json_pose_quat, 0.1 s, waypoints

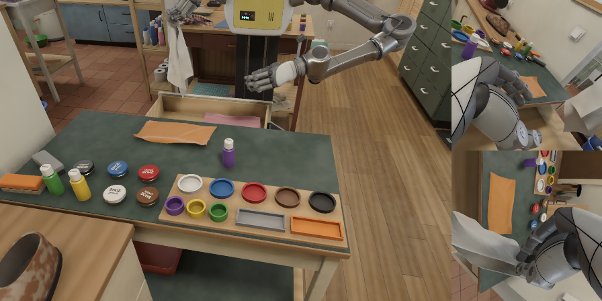R 538 -248 1130, 5 -73 -68, 81 43 -40, 0, tips 18 45 133, 24 61 135, 6 61 135, -11 57 131. L 550 13 940, -29 -89 -34, -95 30 1, 46, tips 13 -20 134, 25 -82 135, 6 -82 136, -11 -83 132. Base. Camera 1506 62 1376, -77 -11 -63, -15 99 0
{"right": {"position": [0.538, -0.248, 1.130], "rotation": [0.204, 0.407, 0.820, -0.346], "gripper": 0.000, "thumb": [0.018, 0.045, 0.133], "index": [0.024, 0.061, 0.135], "middle": [0.006, 0.061, 0.135], "ring": [-0.011, 0.057, 0.131]}, "left": {"position": [0.550, 0.013, 0.940], "rotation": [0.464, 0.486, -0.661, 0.335], "gripper": 0.046, "thumb": [0.013, -0.020, 0.134], "index": [0.025, -0.082, 0.135], "middle": [0.006, -0.082, 0.136], "ring": [-0.011, -0.083, 0.132]}, "base": [0.000, 0.000, 0.000]}

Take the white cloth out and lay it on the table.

{"right": {"position": [0.538, -0.237, 1.131], "rotation": [0.199, 0.412, 0.821, -0.341], "thumb": [0.018, 0.050, 0.131], "index": [0.024, 0.056, 0.134], "middle": [0.006, 0.059, 0.134]}, "left": {"position": [0.553, 0.012, 0.944], "rotation": [0.493, 0.468, -0.643, 0.352], "gripper": 0.047, "thumb": [0.014, -0.019, 0.134], "index": [0.025, -0.083, 0.135]}, "base": [0.000, 0.001, 0.000]}
